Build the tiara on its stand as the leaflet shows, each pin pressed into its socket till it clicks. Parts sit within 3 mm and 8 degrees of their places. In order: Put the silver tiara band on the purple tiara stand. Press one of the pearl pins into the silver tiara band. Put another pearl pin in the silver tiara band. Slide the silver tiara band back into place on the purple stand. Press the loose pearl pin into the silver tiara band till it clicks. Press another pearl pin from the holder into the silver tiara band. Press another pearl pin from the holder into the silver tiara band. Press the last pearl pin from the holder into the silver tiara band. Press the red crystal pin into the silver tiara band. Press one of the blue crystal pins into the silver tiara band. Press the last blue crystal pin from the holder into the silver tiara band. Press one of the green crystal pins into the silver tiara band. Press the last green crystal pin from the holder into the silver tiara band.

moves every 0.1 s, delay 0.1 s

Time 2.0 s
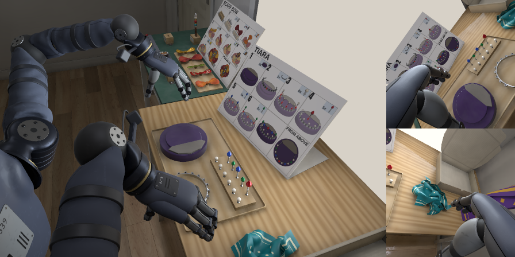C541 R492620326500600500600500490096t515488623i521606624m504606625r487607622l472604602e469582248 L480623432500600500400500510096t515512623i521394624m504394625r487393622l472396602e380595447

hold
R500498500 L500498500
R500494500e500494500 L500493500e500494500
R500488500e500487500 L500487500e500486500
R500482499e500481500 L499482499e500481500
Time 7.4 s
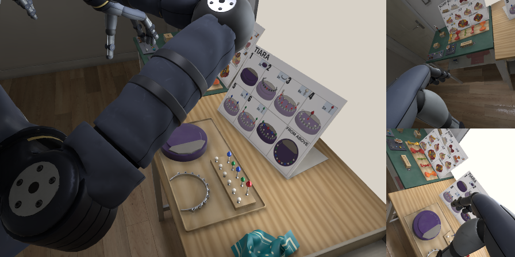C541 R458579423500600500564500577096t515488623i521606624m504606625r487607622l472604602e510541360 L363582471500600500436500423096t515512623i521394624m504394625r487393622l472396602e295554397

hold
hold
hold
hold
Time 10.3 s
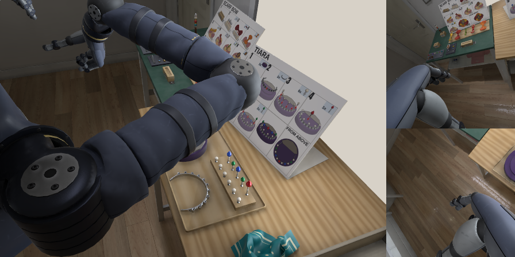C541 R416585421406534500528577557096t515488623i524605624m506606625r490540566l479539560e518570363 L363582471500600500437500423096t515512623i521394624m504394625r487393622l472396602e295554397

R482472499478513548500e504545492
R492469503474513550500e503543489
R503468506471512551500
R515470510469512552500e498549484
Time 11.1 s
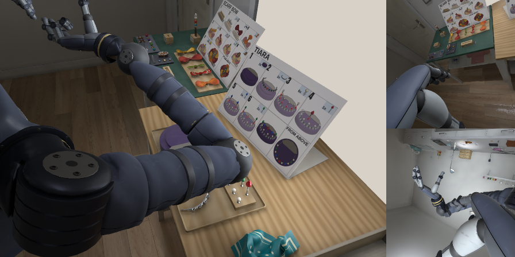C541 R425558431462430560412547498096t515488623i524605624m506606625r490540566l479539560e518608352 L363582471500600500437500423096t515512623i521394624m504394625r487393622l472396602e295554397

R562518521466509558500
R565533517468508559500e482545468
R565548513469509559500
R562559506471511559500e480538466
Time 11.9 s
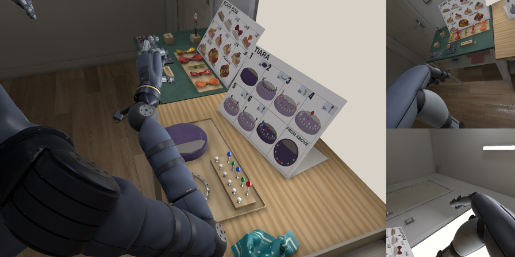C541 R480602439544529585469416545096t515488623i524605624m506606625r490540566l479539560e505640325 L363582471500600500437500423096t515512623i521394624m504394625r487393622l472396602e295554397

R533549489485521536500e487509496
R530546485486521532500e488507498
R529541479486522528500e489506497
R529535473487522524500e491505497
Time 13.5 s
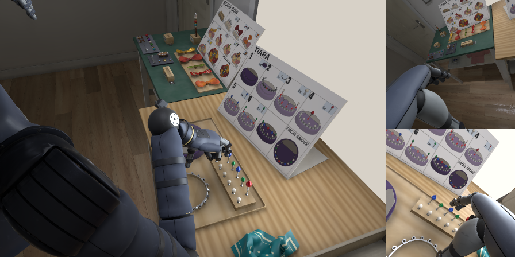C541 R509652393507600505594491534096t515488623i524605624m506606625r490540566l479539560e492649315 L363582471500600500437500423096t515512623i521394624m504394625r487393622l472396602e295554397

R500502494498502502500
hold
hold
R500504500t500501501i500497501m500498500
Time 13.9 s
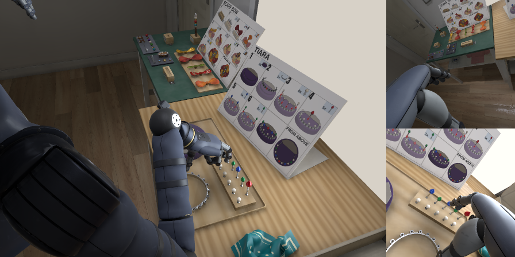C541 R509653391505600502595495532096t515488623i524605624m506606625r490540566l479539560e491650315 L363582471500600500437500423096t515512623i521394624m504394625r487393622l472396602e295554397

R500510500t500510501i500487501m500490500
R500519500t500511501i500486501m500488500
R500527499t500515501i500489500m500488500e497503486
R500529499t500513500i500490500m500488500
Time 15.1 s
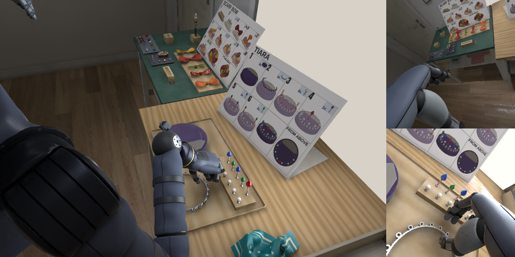C541 R509670391505600502595495532028t515525625i524567626m506569625r490540566l479539560e488652306 L363582471500600500437500423096t515512623i521394624m504394625r487393622l472396602e295554397

R500501500t500503499i499497499m500497499l500500499
R501505501t500502500i500500499m501499500
R501511502
R501515502i500501500
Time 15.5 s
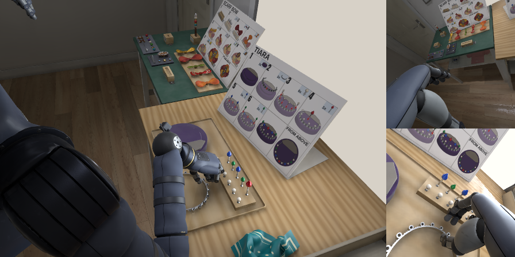C541 R509672391505600502595495532023t515527624i524565625m506566625r490540566l479539559e488652306 L363582471500600500437500423096t515512623i521394624m504394625r487393622l472396602e295554397

R501517501
R501514500
R500510500
R500505500
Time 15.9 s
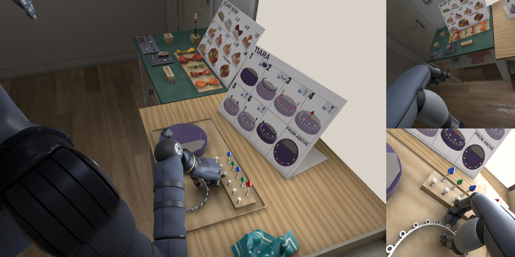C541 R510678392505600502595495532024t515527625i523566625m507566625r490540566l479539559e486653305 L363582471500600500437500423096t515512623i521394624m504394625r487393622l472396602e295554397

hold
hold
Rt500504500i500497501m500495500
Rt500505500
Ri500495500m500494500
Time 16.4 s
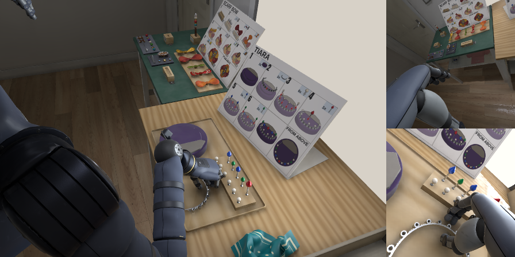C541 R510678392505600502595495532022t515528624i523565625m507565626r490540566l479539559e486653304 L363582471500600500437500423096t515512623i521394624m504394625r487393622l472396602e295554397

Rt500506500i500493500m500494500
Rt500506500i500494500m500494500
Rt500505500i500494500m500494500
Rt500505500i500493500m500494500
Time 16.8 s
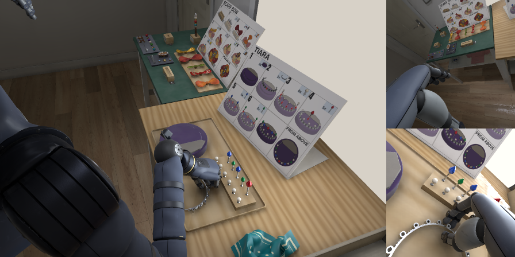C541 R510679392505600502595495532009t515533625i524558626m507557626r490540566l479539559e486653304 L363582471500600500437500423096t515512623i521394624m504394625r487393622l472396602e295554397

Rt500505500i500493500m499495500
Rt500506499
Rt500506500i500498499
Rt501507498i499495498m500495498
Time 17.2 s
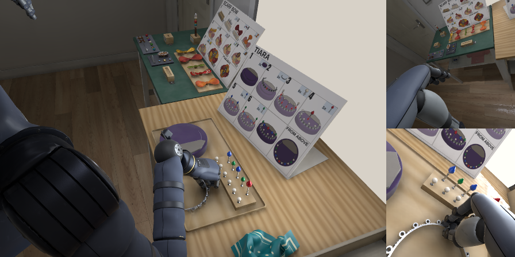C541 R510679392505600502595495532000t515539625i524551626m506551626r490540566l479539559e486653304 L363582471500600500437500423096t515512623i521394624m504394625r487393622l472396602e295554397

Rt502512495i498493497m500493496r500500497l500500498
Rt502516493i498492497m499491495
Rm499493496r500500497l501500497
R500497500r500500497e504498501
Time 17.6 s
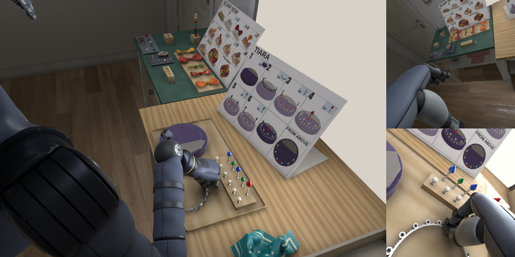C541 R510679392505600502595495532000t515541624i523547624m506548625r490540564l479539558e486653304 L363582471500600500437500423096t515512623i521394624m504394625r487393622l472396602e295554397

R500491500l501501498
R499484504500498500500t502517493r500500497l500500498
R498480508500495500500
R495480515500489500500r500501497l500500498
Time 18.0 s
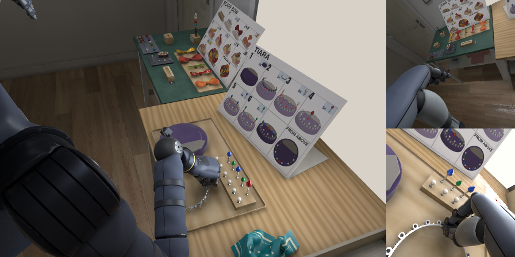C541 R509675392505600502594495533000t515541624i524547625m506548625r490540561l479540555e487652306 L364582471500600500437500423096t515512623i521394624m504394625r487393622l472396602e295554397

R492482521500485500500
R491485524501483500500
R491488525501482500500r500501498l500501498
R491490525500481500500
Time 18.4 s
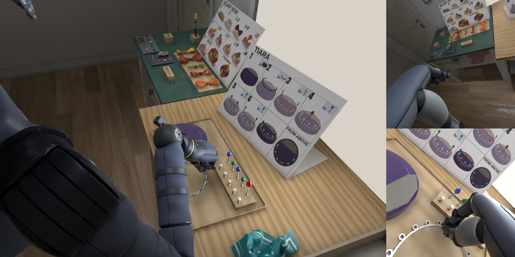C541 R506668401505600503586494551000t515542624i524547625m506548625r490541558l479540553e491650311 L363582471500600500437500423096t515512623i521394624m504394625r487393622l472396602e295554397

R490491525500481500500
R490492525501482500500r500501499l500501499
R491494525501482500500e512491513
R491495525501482500500
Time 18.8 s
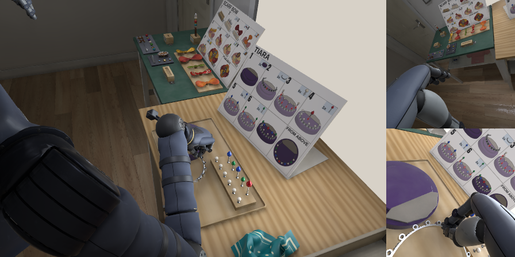C541 R502664412504600504568494573000t515542624i524547625m506548625r490542556l479541551e495648318 L363582471500600500437500423096t515512623i521394624m504394625r487393622l472396602e295554397

R491495525501482501500
R490495525501482501500
R491496525501482500500
R491497525501482500500
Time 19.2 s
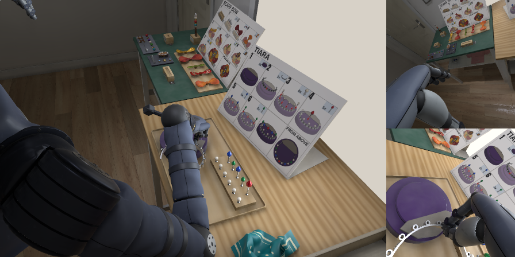C541 R498662423502600506545494589000t515542624i524547625m506548625r490542556l478542551e500644324 L363582471500600500437500423096t515512623i521394624m504394625r487393622l472396602e295554397

R491497525501482500500
R491497525501482500500
R491498525501482500500
R491500525501482501500
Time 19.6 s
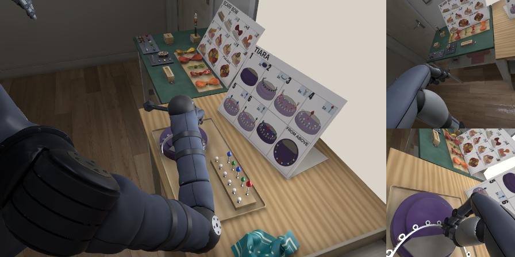C541 R494661435501600507519493598000t515542624i524547625m506548625r490542556l478542551e502639332 L363582471500600500437500423096t515512623i521394624m504394625r487393622l472396602e295554397

R491501525500482501500
R491502524500482500500
R491502524501482500500
R491505523501483500500
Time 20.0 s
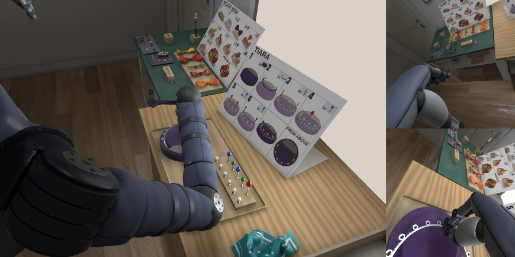C541 R490661446499600507491493599000t515542624i524547625m506548625r490542556l478542551e504633342 L363582471500600500437500423096t515512623i521394624m504394625r487393622l472396602e295554397

R492507521501485500500
R495509515501489500500
R497509508501494500500
R499506502
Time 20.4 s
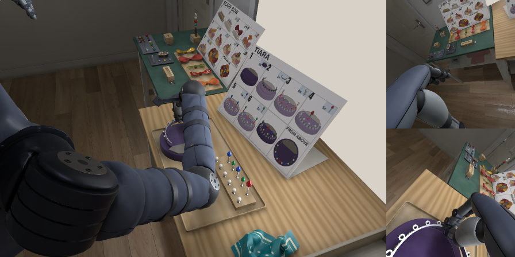C541 R487664455497600507470492595000t515542624i524547625m506548625r490542556l478542551e502628350 L363582471500600500437500423096t515512623i521394624m504394625r487393622l472396602e295554397

R500502500
hold
hold
R499503500500501501500
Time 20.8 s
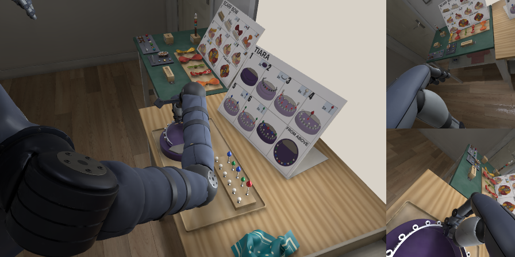C541 R486666455497600508468492594000t515542624i524547625m506548625r490542556l478542551e501628351 L363582471500600500437500423096t515512623i521394624m504394625r487393622l472396602e295554397

R499506501500503501500
R499507500500503501500
R500506500500502501500
R500505500
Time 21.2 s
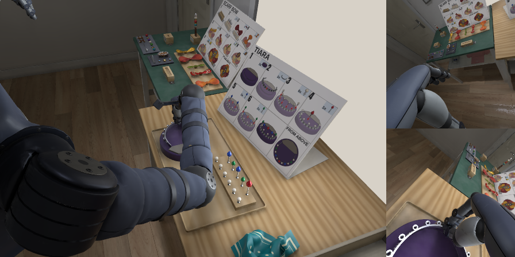C541 R486668456496600508471491595000t515542624i524547625m506548625r490542556l478542551e500629351 L363582471500600500437500423096t515512623i521394624m504394625r487393622l472396602e295554397

R500503500
R500502500
hold
hold
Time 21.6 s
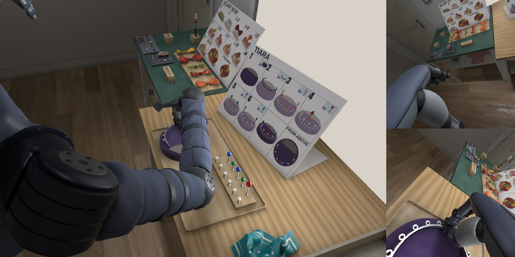C541 R486670456496600508472491595000t515542624i524547625m506548625r490542556l478542551e500630351 L363582471500600500437500423096t515512623i521394624m504394625r487393622l472396602e295554397

hold
Rt501508497i499497499m500497499
Rt500501500i500501500m500499500
Rt500499500m500501500
Rt500497500i500503501m500503500
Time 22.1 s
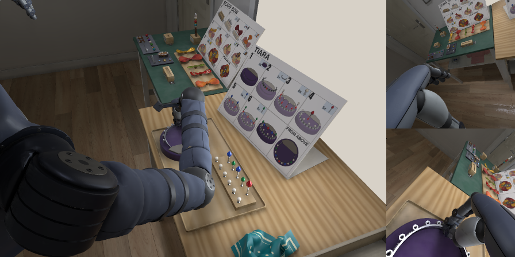C541 R486670456496600508472491595000t515541624i524547625m506549625r490542556l478542551e500630351 L363582471500600500437500423096t515512623i521394624m504394625r487393622l472396602e295554397

Rt500497499i501505501m500504499
Rt500492500i500513501m500510500r500499502l500499501
Rt500484500i500520499m500519500r500497503l500498505
Rt500487501i500524498m500520500r500498506l500499504
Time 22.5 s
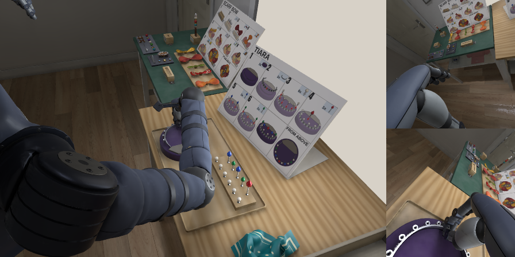C541 R486670456496600508472491595001t514536624i524551626m506554624r490542556l478541551e500630351 L363582471500600500437500423096t515512623i521394624m504394625r487393622l472396602e295554397

Rt501489500i500514499m500510500r500499506l500499505
Rt501493500i500503501m500501501r500500505l500499505
Rt501494500i500497501r500500504
hold
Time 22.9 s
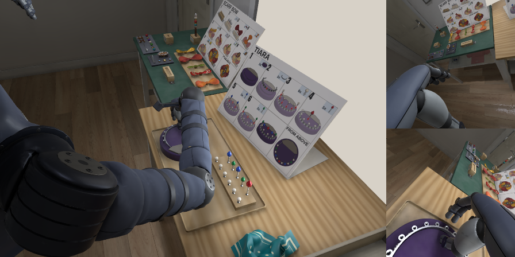C541 R486669456496600508472491595032t515524624i523571625m506571625r490540563l478539557e500629351 L363582471500600500437500423096t515512623i521394624m504394625r487393622l472396602e295554397

hold
hold
R500499500t500498501
R500497500
R500491500t500500501
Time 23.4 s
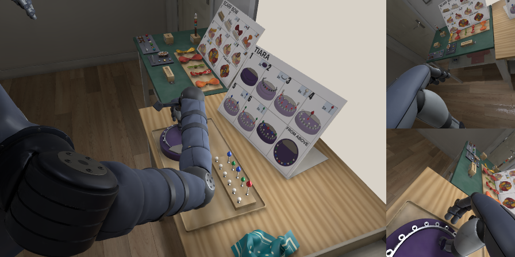C541 R486669456496600508472491596033t515520624i523569625m506569626r490540566l478539559e500629351 L363582471500600500437500423096t515512623i521394624m504394625r487393622l472396602e295554397

R502486498500501499500t500504500i500497500m500495500
R509488489500503497500t500507500i500496500m500494500
R517493478500505494500i500496500
R525497468500508492500t500506500i500496500
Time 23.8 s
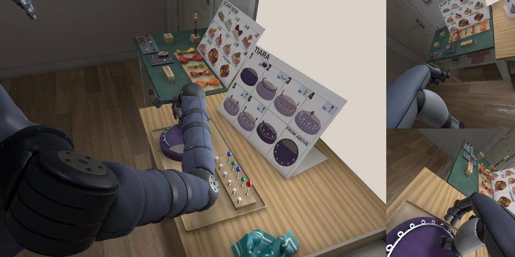C541 R489665453499600508474492596025t515525625i523566625m506564626r490540566l478539559e502629349 L363582471500600500437500423096t515512623i521394624m504394625r487393622l472396602e295554397

R530499461500510490500t500505500
R532500458500510489500t500505499m500497499
R532500458500510489500t499502500m501499500
R532501458500510490500
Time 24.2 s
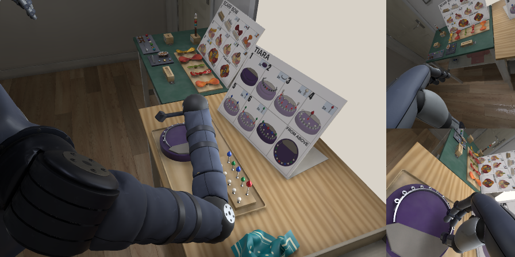C541 R502664435516599507487495599016t516531624i523562625m506562625r490540566l478539559e509634333 L363582471500600500437500423096t515512623i521394624m504394625r487393622l472396602e295554397

R532501460500510490500m500501500
R528502466500509491500e511500468
R522502473500507492500
R515502481499505494500
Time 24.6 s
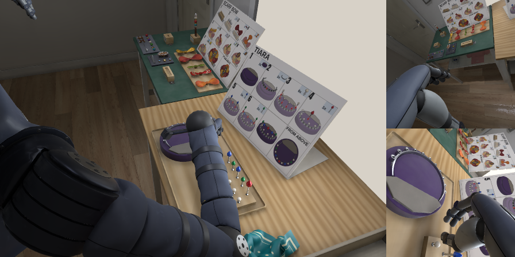C541 R515664419530595505501495600016t515531625i523562625m506562625r490540566l478539559e514635317 L363582471500600500437500423096t515512623i521394624m504394625r487393622l472396602e295554397

R509501488499503497500
R504500495
R502500499500501499500
hold
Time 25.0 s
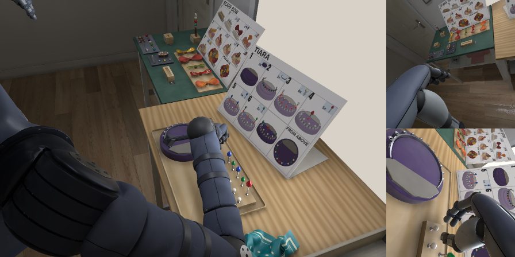C541 R519665415534594503505495600016t515531625i523562625m506562625r490540566l478539559e515635311 L363582471500600500437500423096t515512623i521394624m504394625r487393622l472396602e295554397

hold
R500505500
R500511501
R500515501
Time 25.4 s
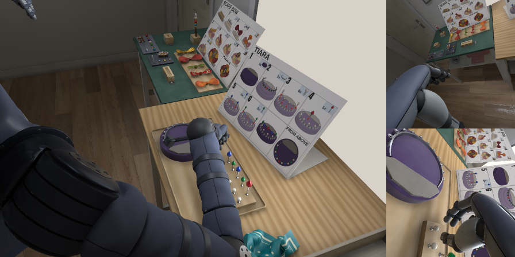C541 R519666415535594503505495600016t515531625i523562625m506562625r490540566l478539559e515635311 L363582471500600500437500423096t515512623i521394624m504394625r487393622l472396602e295554397

R500516500
R499514500
R500510500
R500505500
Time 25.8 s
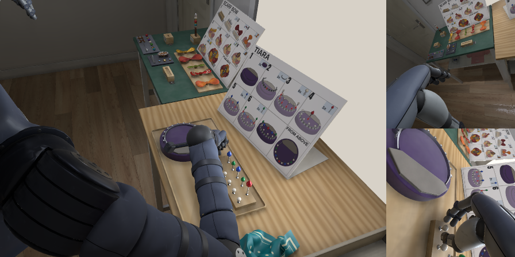C541 R519672415535594503505495600016t515531625i523562625m506562625r490540566l478539559e513637311 L363582471500600500437500423096t515512623i521394624m504394625r487393622l472396602e295554397

hold
hold
Rt500505500i500496500m500496500
Rt500506500m500495500
Rt500506500i500495500m500495500
